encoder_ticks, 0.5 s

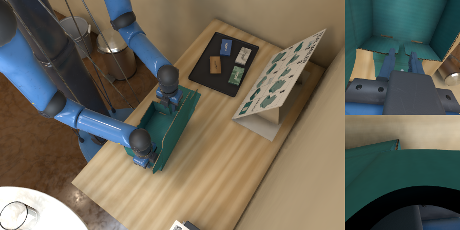R joints -6 -9 92 0 -82 7, 377 -187 823, 2 0 -100, -2 -100 0, 18. L joints -30 -4 99 0 -96 -61, 361 53 885, -2 1 -100, -100 1 2, 30. Torso joints 819. Base. Camera 667 -453 1912, -24 41 -88, 90 44 -4
1983,1951,3096,2044,1110,2125,18,1707,1999,3175,2051,957,1356,30,819,0,0,2048

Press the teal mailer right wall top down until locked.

1974,1882,3155,2030,1234,2134,18,1707,2000,3169,2052,960,1356,30,819,0,0,2048
